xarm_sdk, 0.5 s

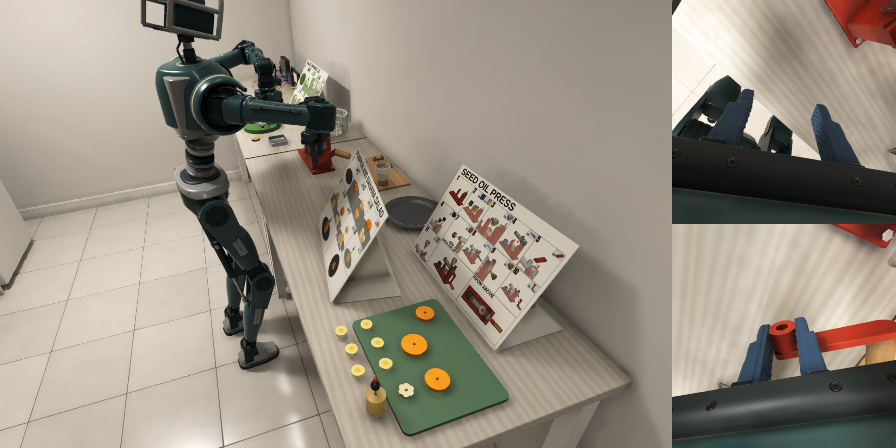R 382 -167 124, 0 0 -100, 93 37 0, 23. L 299 51 233, 1 0 -100, 39 -92 1, 60. Base. Camera -249 -1486 785, 39 74 -55, 87 -50 -5
right.set_servo_cartesian([381.6, -167.2, 124.5, -179.7, -0.1, 111.4])
right.set_gripper_position(178)
left.set_servo_cartesian([299.3, 50.8, 232.5, 179.7, -0.4, 22.7])
left.set_gripper_position(464)
base.move(0.0, 0.0, 0.0)

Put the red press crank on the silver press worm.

right.set_servo_cartesian([411.0, -146.9, 130.9, -180.0, -0.2, 92.6])
right.set_gripper_position(2)
left.set_servo_cartesian([299.3, 50.9, 232.6, 179.6, -0.4, 22.7])
base.move(0.0, -0.1, 0.0)
